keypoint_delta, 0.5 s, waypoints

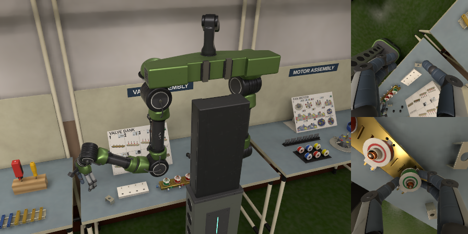R 152 1241 1497, 1 100 1, 39 -2 92, 35, tips 0 -26 145, 12 25 146, -12 26 146. L -445 978 1098, 0 100 0, -79 0 61, 54, tips 0 36 145, 12 -36 146, -12 -35 147. Base. Camera 2111, 0 48 88, 100 0 0

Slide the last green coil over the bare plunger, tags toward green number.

R500505500506500513494500486t500514496i500488496m500488497 L498505504497499502504499497t500503500i500498500m500497500 B500500500
